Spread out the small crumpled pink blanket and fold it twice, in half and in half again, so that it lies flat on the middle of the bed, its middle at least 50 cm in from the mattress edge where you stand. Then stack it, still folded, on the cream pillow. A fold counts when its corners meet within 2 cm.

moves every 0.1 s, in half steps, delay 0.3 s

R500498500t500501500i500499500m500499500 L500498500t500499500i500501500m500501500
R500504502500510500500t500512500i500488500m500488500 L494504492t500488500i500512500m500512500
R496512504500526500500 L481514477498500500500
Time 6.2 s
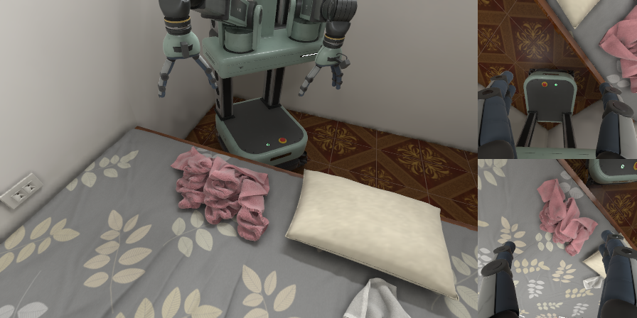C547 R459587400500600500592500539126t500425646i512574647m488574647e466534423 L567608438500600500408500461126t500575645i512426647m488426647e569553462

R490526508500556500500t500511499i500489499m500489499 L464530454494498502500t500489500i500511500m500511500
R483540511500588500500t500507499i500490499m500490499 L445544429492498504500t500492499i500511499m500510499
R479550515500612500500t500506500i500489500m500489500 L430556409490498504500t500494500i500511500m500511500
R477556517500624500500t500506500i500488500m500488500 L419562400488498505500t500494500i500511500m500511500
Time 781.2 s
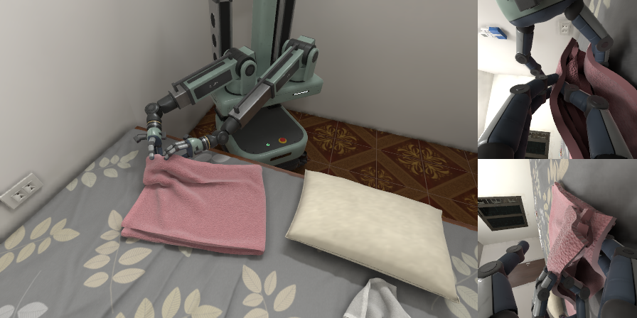C547 R414672405518531406494595530088t500447646i512552647m488552647e424647476 L426669410419492442494600495000t500508645i512495647m488493648e491666463

L502482496494500508500
L502484496494500508500
L502484496494500508500
L502488498
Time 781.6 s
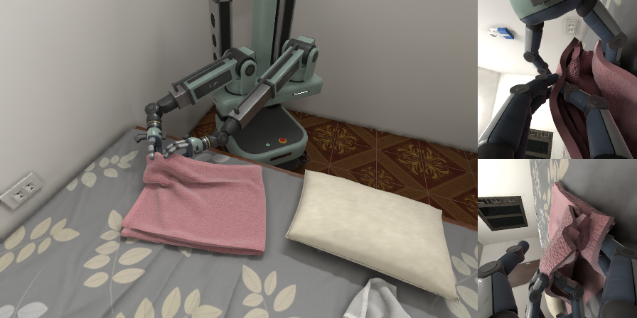C547 R414672405518531406494595530088t500447646i512552647m488552647e424647476 L426666409419487443489599492000t500508645i512496647m488493648e491666462

hold
hold
hold
hold
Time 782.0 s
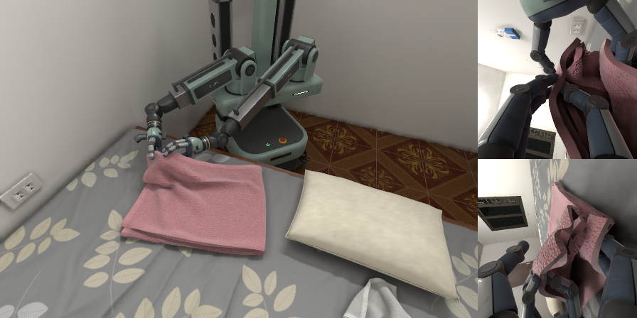C547 R414672405518531406494595530088t500447646i512552647m488552647e424647476 L426664409420482443485598489000t500508645i512496647m488493648e491667461

hold
L502504504506500494500
L502512510509500486500
L503518516513502481500
L503520516515502479500
L503518516515502479500
L503518516515502477500
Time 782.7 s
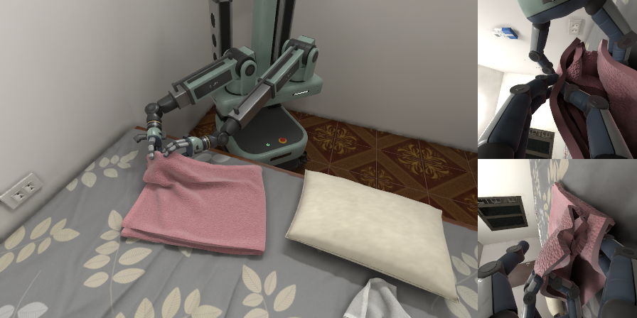C547 R414672405518531406494595530088t500447646i512552647m488552647e424647476 L426665409419486443489599492000t500508645i512496647m488493648e492666462

L503520516515502477500
L503520516517502479500
L503516514515502479500
L503512512515502479500
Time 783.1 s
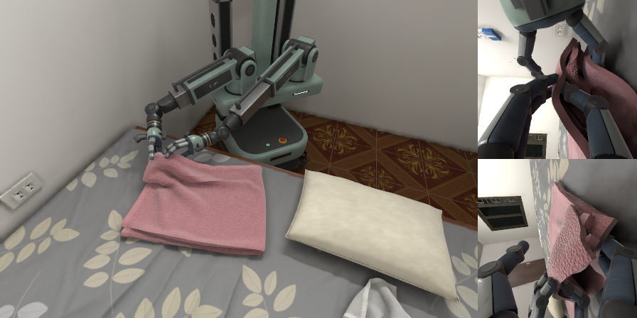C547 R414672405518531406494595530088t500447646i512552647m488552647e424647476 L427670413418503443503600501000t500508645i512496647m488493648e493660465

L502510510513502479500
L504508510513502481500
L504508510513504481500
L504508508513504481500t500473483i500521488
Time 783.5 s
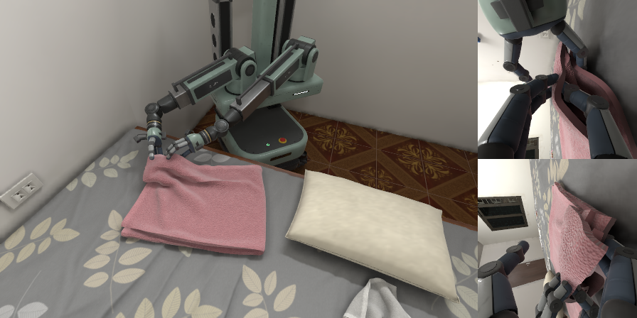C547 R414672405518531406494595530088t500447646i512552647m488552647e424647476 L427673415418519446515598510000t500508645i512495647m488493648e493655466

L502506504509502486500t500479488i500515491m500518490
L502498502t500493496i500503497m500506496
L500494500t500504500i500494500m500496499
L500492500t500505500i500493500m500496499
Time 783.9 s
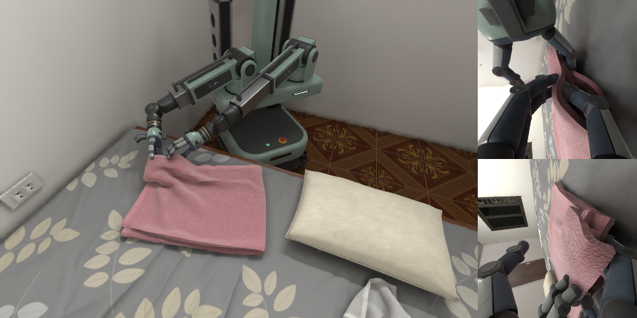C547 R414672405518531406494595530088t500447646i512552647m488552647e424647476 L427675417420530449525596516000t500508645i512495647m488493648e493651466

L500492498t500508500i500491500m500493499
L500492498t500508500i500492500m500494499
L500492498t500507500m500494500
L500492500t500503500m500497500
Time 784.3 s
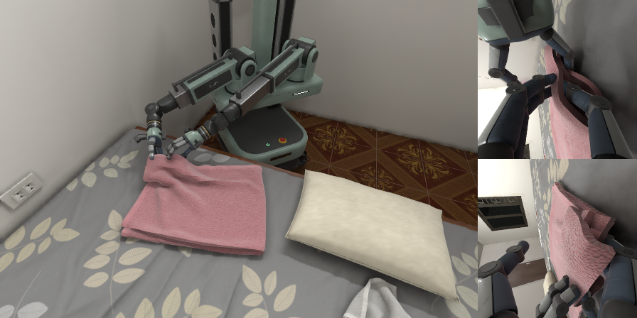C547 R414672405518531406494595530088t500447646i512552647m488552647e424647476 L427675417421534449528594518004t500511645i512491647m488489647e492649466

L500494500i500499500
Lt500499500
hold
hold
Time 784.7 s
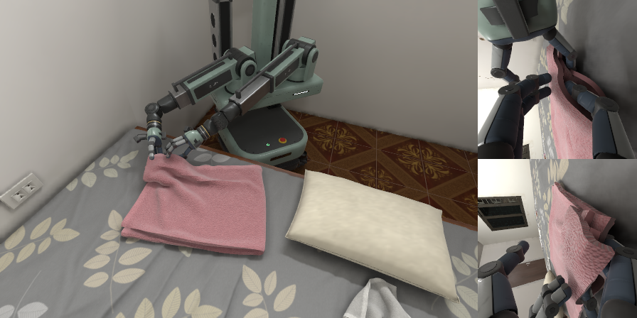C547 R414672405518531406494595530088t500447646i512552647m488552647e424647476 L427674416421534449528594518019t500519645i512483647m488483646e492648466

hold
L500492500
L502488502500500502500
L502484504
L502484504498500504500
L502482504
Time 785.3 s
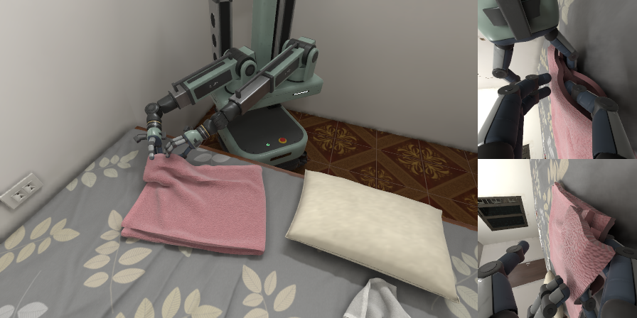C547 R414672405518531406494595530088t500447646i512552647m488552647e424647476 L427673416421534449528594518018t500518645i512483647m488483646e492648466

L502484502
L502482502498500502500
L502484502498500502500
L502488502498500502500
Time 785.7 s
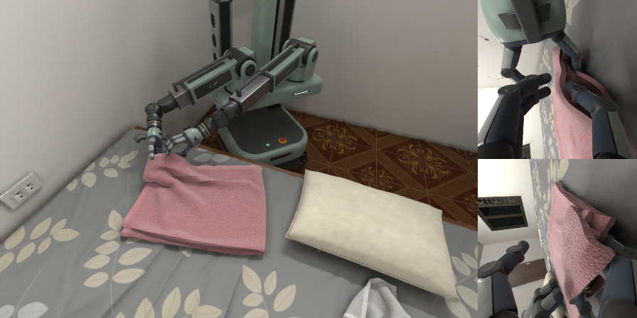C547 R414672405518531406494595530088t500447646i512552647m488552647e424647476 L427670417420532449527595517018t500518645i512483647m488483646e492646466

hold
hold
hold
hold
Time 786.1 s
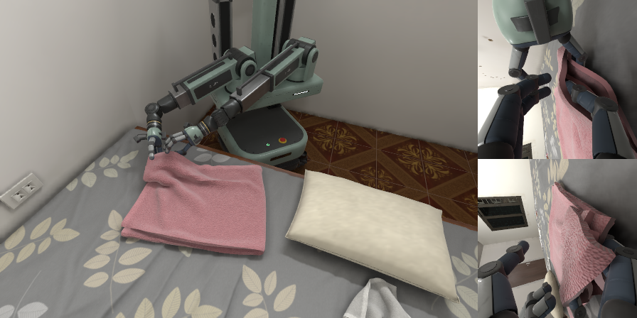C547 R414672405518531406494595530088t500447646i512552647m488552647e424647476 L427668417420531449526595516018t500518645i512483647m488483646e493646467

L502500500
L504502502t500495498i500504499m500503499
L504504502t500495500i500505500m500504500
L504504502
L504504500t500497501i500504501m500503501
Lt500496500i500505500m500504500
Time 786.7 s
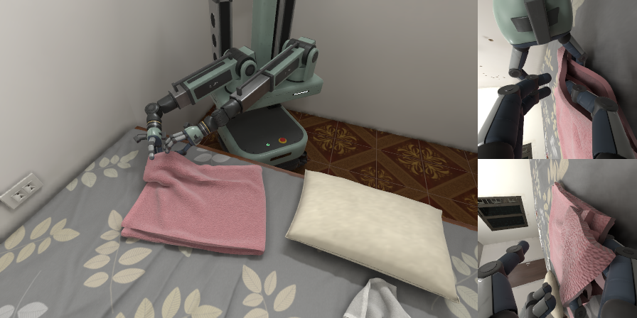C547 R414672405518531406494595530088t500447646i512552647m488552647e424647476 L427669418420530449526595516017t500518645i512483646m488483646e493646467

L502502500t500495500i500505500m500504500
L502502502t500495500i500506500m500505500
L502502502t500495500i500505500m500504500
Lt500495500i500506500m500505500
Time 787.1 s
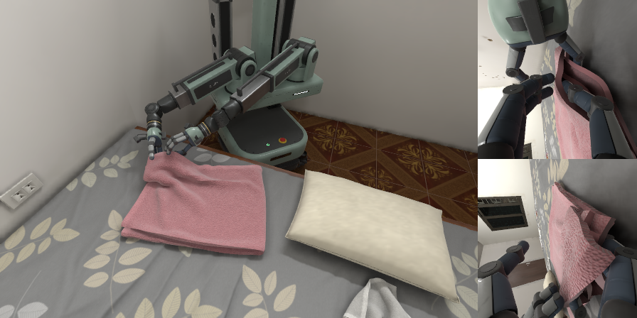C547 R414672405518531406494595530088t500447646i512552647m488552647e424647476 L428670418420530449526595516006t500512645i512490647m488488646e493647467

Li500508499m500506500
L502498500500500502500t500498499m500507499
L500494498496500508500i500505498m500508499
L500492498491500514500m500509498
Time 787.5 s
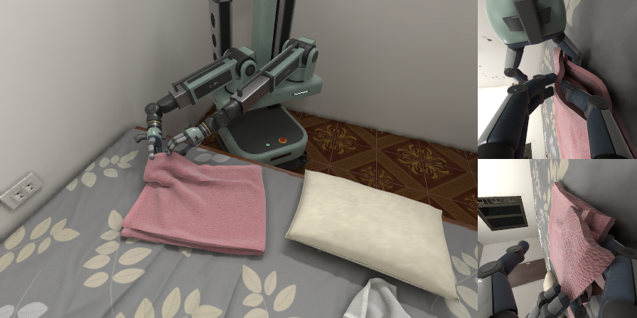C547 R414672405518531406494595530088t500447646i512552647m488552647e424647476 L428670418420530449526595516002t500510647i512492648m488490648e493647467

L500490496489498517500t500486495i500511495m500509496
L502490496487498519500t500476488i500519490m500516491
L502488496487498519500t500468480i500527485m500522486
L500486496487498521500t500469480m500523486
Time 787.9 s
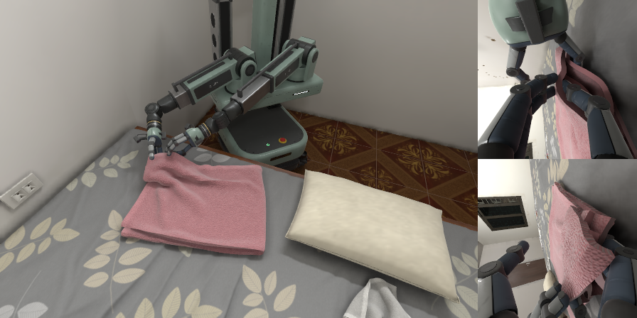C547 R414672405518531406494595530088t500447646i512552647m488552647e424647476 L427670418418525448521597513002t500512647i512493648m488494648e494650468

L500488496487498521500t500471482m500522487
L500486494487498521500
L502488494487496519500t500474484m500522488
L502488494485496519500
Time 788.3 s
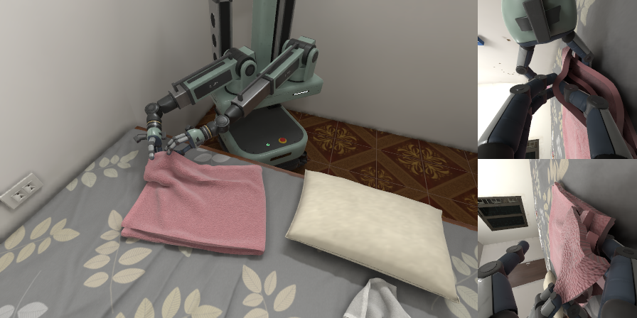C547 R414672405518531406494595530088t500447646i512552647m488552647e424647476 L427668417417512446510599506000t500506644i512495648m488494647e494655468

L500488494485498521500
L500488494487498519500
L502492496491498514500
L502494498
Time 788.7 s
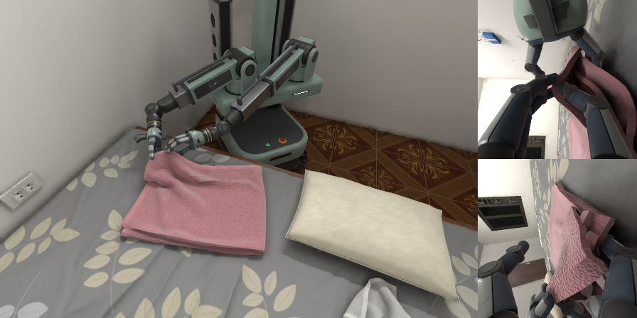C547 R414672405518531406494595530088t500447646i512552647m488552647e424647476 L427666416417498444499600499000t500506644i512495648m488494647e494661468

hold
hold
hold
L502494496510502510500
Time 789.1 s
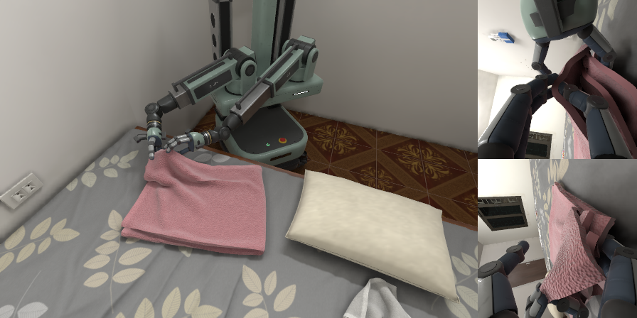C547 R414672405518531406494595530088t500447646i512552647m488552647e424647476 L427665415418489444491599494000t500506644i512495648m488494647e493664467

L502492494521502519500
L500490490529504527500
L500488490532504531500
L500488490532504531500
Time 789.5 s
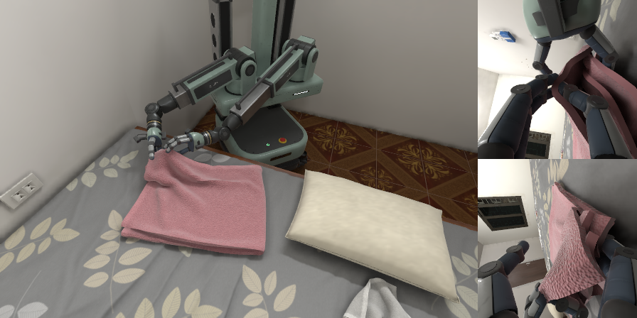C547 R414672405518531406494595530088t500447646i512552647m488552647e424647476 L427664415418488444486599498000t500506644i512495648m488494647e493664467

L502488492532504531500
L500490492532504531500
L500490490529504529500
L497494488521504521500
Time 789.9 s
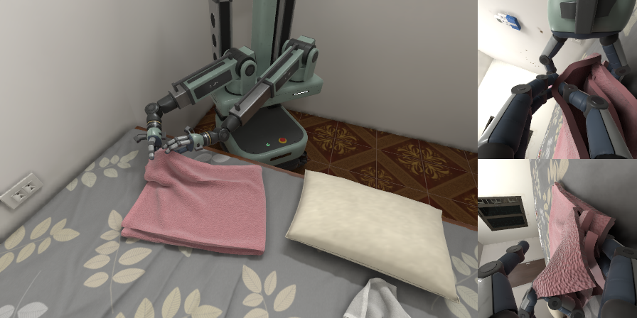C547 R414672405518531406494595530088t500447646i512552647m488552647e424647476 L427663413419485443472595515000t500505644i512496648m488494647e492664466

L497496484513500513500
L495496482
L493496482504498504500
L493496482502498502500
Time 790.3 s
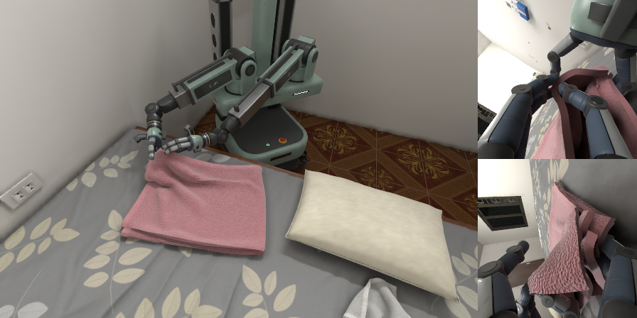C547 R414672405518531406494595530088t500447646i512552647m488552647e424647476 L426662412420482443459586530000t500505644i512496647m488494647e491665465

L493498482502498502500
L493498480502498502500
L495498482502498502500
L497498488502498502500
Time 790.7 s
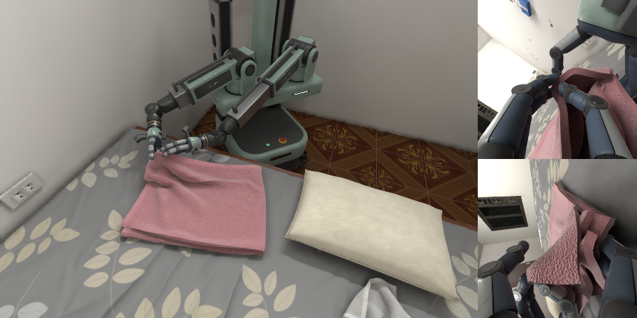C547 R414672405518531406494595530088t500447646i512552647m488552647e424647476 L425661409421481441457584532000t500505644i512496647m488494647e489665462

L500498494
hold
hold
R502494498t500497500i500503500m500503500 L502498498500498498500
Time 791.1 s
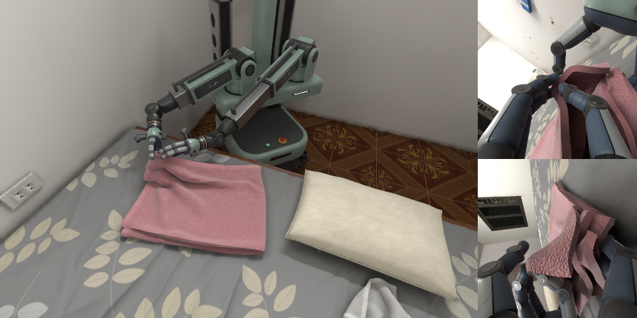C547 R414672405518531406494595530088t500447646i512552647m488552647e424647476 L424662406422481440455584532000t500505644i512496647m488494647e488665460

R502492498t500495500i500505500m500505500 L502500496500498496500
R502490498t500494500i500506500m500505500 L504502496500498496500
R502490498t500495500m500504500 L504502494500498496500
R502490498t500495500i500505500m500505500 L506504494500498496500
R502488496t500496500i500504500 L504504494500496494500
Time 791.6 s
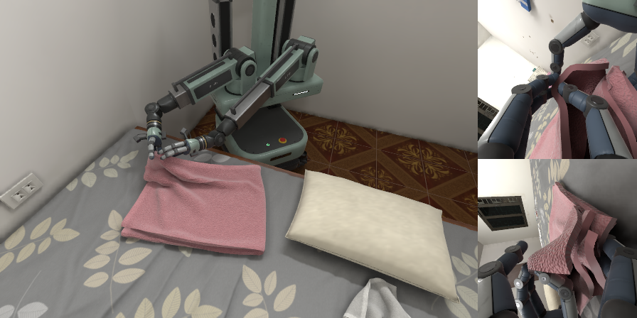C547 R415671405518531406494595530094t500444646i512555647m488555647e424646476 L424662405422483439456584532000t500505644i512496647m488494647e488665460

R502488496t500495500i500506500m500506500 L502504490500496492500
R502490498 L497504488500494490500
R502492498 L493504484499494488500
L493506484499494488500
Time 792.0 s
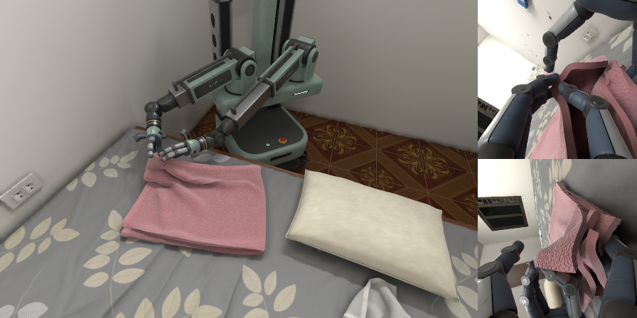C547 R415669405518531407494595530106t500438646i512561647m488561647e424645476 L425663404423485438459586531000t500505644i512496647m488494647e488665460

L493506482499494488500
L493506482499492488500
L491506482499492488500
L491506482499494488500
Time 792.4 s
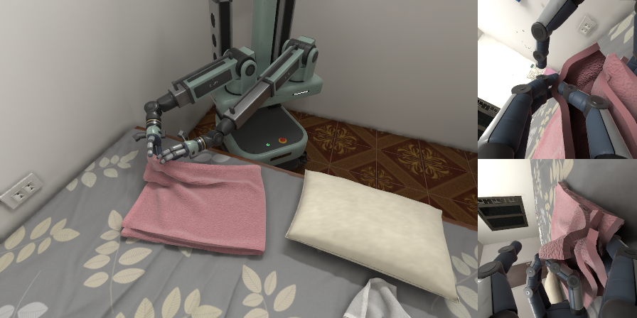C547 R415669404518531407494595530112t500435646i512564647m488564647e424644475 L424664402424490436464588529000t500505644i512496647m488494647e486664459

hold
L500500494500498496500
L502498498
hold
